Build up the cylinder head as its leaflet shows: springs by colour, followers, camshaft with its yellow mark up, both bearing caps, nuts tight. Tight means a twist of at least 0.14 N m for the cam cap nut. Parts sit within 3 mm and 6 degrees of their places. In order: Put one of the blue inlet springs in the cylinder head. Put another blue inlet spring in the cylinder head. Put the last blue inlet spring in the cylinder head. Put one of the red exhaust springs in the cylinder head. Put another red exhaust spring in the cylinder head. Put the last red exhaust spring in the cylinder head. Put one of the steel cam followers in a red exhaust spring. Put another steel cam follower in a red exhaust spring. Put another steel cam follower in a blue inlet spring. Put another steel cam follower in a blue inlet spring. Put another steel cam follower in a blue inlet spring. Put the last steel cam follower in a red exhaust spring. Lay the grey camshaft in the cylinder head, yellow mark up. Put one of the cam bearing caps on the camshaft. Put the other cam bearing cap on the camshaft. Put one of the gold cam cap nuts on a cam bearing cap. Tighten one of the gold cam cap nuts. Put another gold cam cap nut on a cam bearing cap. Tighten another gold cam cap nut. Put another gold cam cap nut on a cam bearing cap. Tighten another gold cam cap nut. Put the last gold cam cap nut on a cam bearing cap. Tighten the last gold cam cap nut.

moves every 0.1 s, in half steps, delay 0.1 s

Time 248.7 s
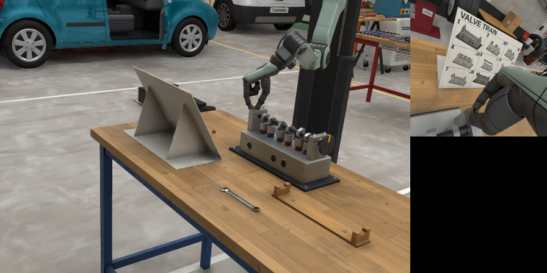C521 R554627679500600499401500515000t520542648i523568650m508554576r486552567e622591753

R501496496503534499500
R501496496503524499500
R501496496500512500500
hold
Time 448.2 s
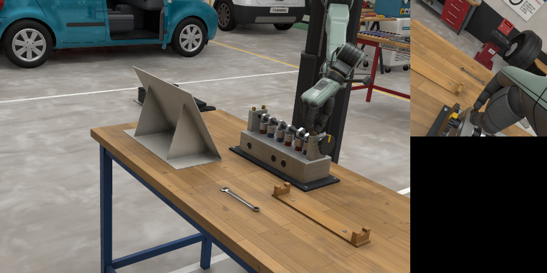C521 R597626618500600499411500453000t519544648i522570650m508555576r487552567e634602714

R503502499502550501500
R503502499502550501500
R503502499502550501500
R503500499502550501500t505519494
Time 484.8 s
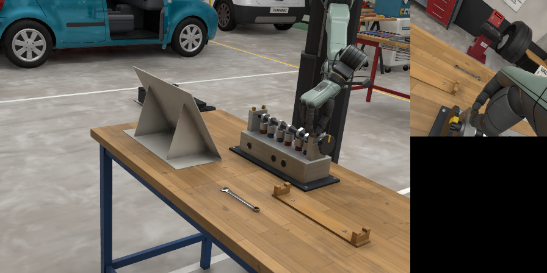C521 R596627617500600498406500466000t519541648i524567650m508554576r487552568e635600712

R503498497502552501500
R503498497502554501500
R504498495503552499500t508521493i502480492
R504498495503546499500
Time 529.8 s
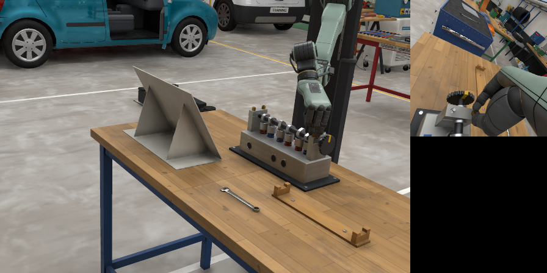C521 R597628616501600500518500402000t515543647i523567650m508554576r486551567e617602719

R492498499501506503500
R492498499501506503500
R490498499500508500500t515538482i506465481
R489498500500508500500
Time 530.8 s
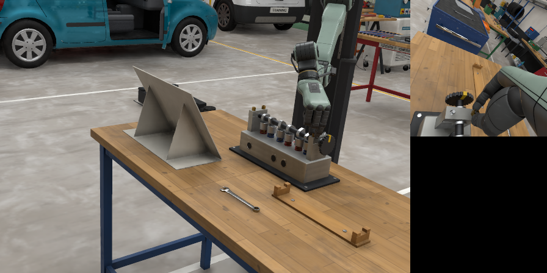C521 R596628616502600500512499401000t515543647i523567650m508554576r486551567e617603720

hold
Rt500499499i500499499
Rt500498500i500500499
Rt500495500i500504499m500500501r500500501
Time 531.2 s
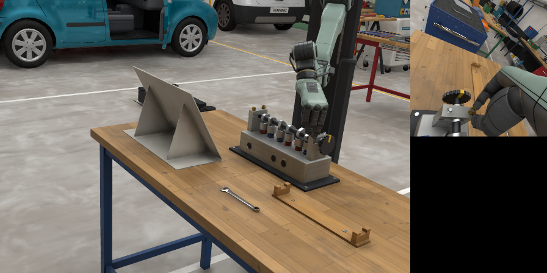C521 R595627616501600500511500401002t515541647i523570650m508554576r486551567e617603719

R504500499t502495501i498507500m500499506r500498506
Rt504496501i498507500m500498509r500497508
R500500500i498503501m500499509r500497508
R497500501m500499505r500499506
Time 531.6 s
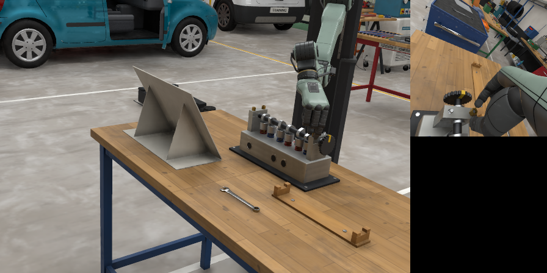C521 R595628616501600500511500401009t518536648i521577650m508552584r486549574e617603719

Rm499500503r500500504
Rm499500503
Rr500500501
Rr500500501
R500494500t501497500i500502499
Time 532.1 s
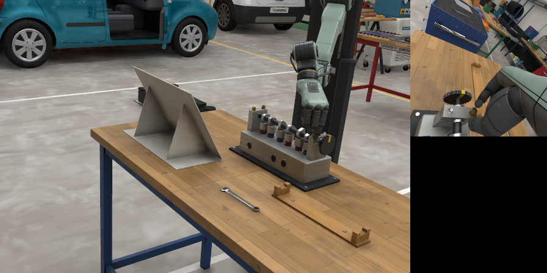C521 R595628616501600500511500401010t519536648i521577651m508552589r486548579e617603719

R500482500
R503470510
R508466524499502502500
R517474547499504502500
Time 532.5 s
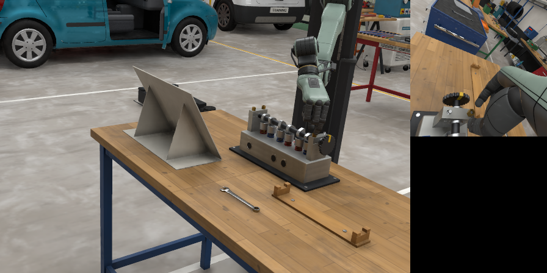C521 R596623618500600500511500401013t519533648i521579649m508552590r486548580e617602719

R528488571500506500500
R531502587503506499500
R525514592503506499500
R512526591503506499500
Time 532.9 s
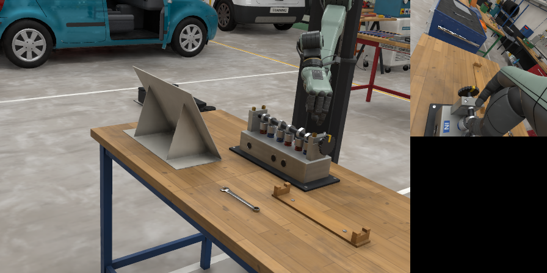C521 R601621633500600499507499400014t519533648i521579650m508552590r486548580e621611728

R502536590503506499500
R498542589
R496544588503502499500
R493546587503504499500
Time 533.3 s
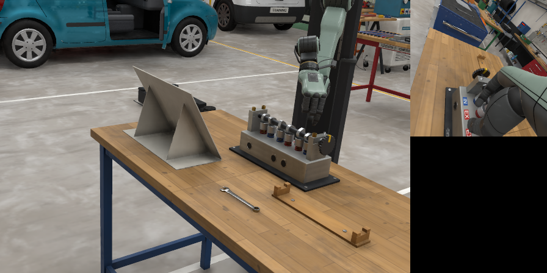C521 R602629653500600499503499400014t519533648i521579649m508552590r486548580e625623744

R488546587
R483546590
R474542591
R467540588502496501500
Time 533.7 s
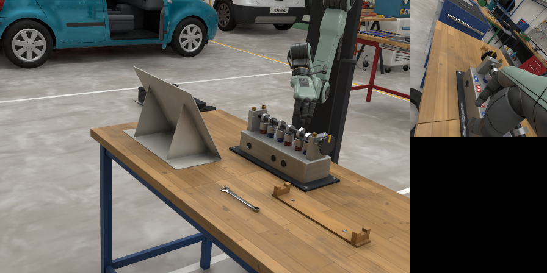C521 R599638672500600499501499400014t519533648i521579650m508552590r486548580e630630761

R463538587502492501500
R461536586503492499500
R457534585503492499500
R454534581502490501500
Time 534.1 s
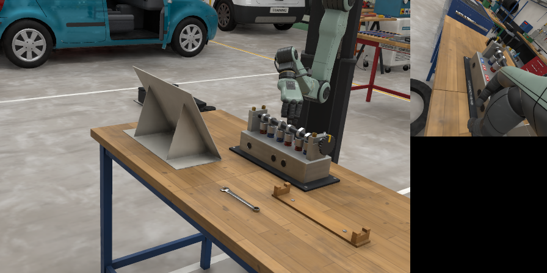C521 R591646692500600499506499400014t519533648i521579650m508552590r486548580e633634775

R452534581502490501500
R455536579502492501500
R457536574502492501500
R463536563502492501500
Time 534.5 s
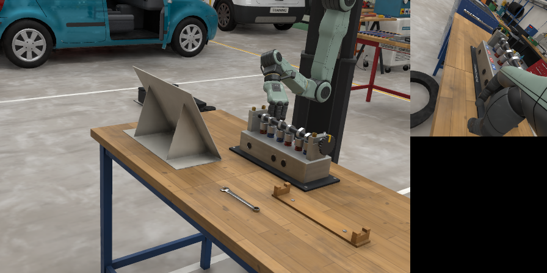C521 R581654709500600498513498401014t519533648i521579650m508552590r486548580e636635782

R471534547
R480534531504498501500
R489538519
R494538511
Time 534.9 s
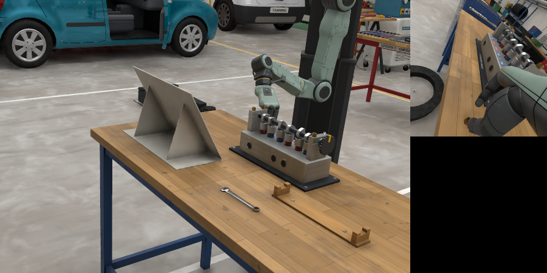C521 R575661719500600499517499401014t519533648i521579650m508552590r486548580e637635785

R495532507500500500500
R497522503
hold
hold
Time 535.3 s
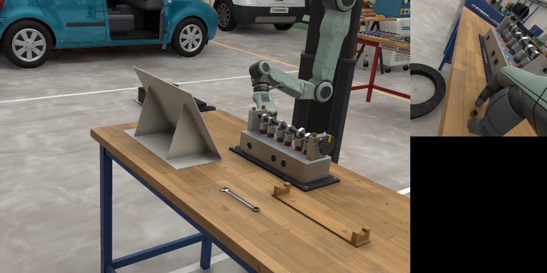C521 R574668720500600500517499401014t519533648i521579650m508552590r486548580e638635786

hold
R501502498t500503501i500499501
R499506497t500504501i500497501
R498506499t500505500i500496500
Rt500506500i500494500
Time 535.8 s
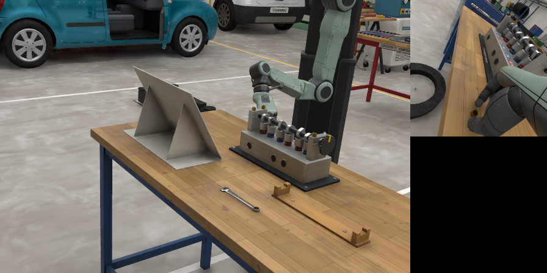C521 R574668720500600500517500401011t520535649i521578650m508552589r486548580e639635786

Rt500506500i501494500
R500502500t500505500i501494500
Rt500505500i501493500
Rt500506500i501493500
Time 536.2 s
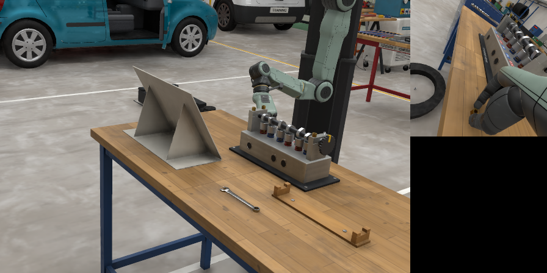C521 R574668720500600499517499401002t520541649i521572651m508552589r486548580e639635786

Rt500504498i500495498
Rt501509497i502490496m500500497r500501498
Rt501514495i502484494m501500496r500500496
Rt502516495i503484494
